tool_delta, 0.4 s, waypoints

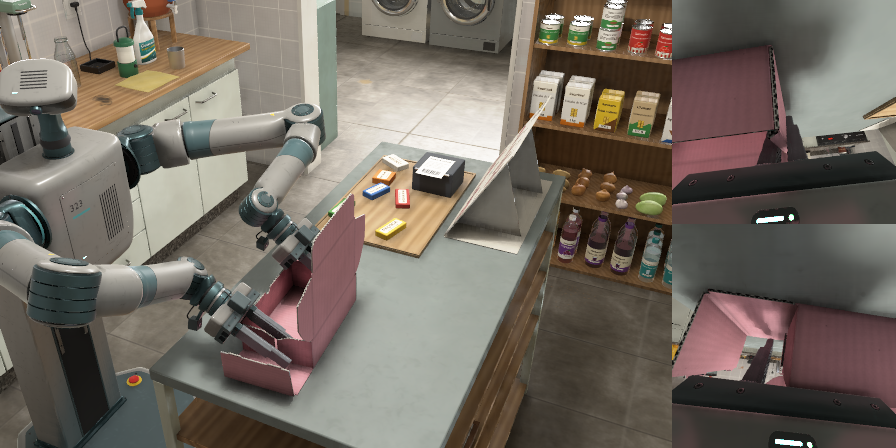R -109 964 1070, 80 50 -32, 37 0 93, 39. L -3 958 1287, 71 64 -29, 37 1 93, 9. Base. Camera 992, -1 52 85, 100 1 0

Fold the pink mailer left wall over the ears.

R483500483500503499500 L502501503499501500499 B500500500
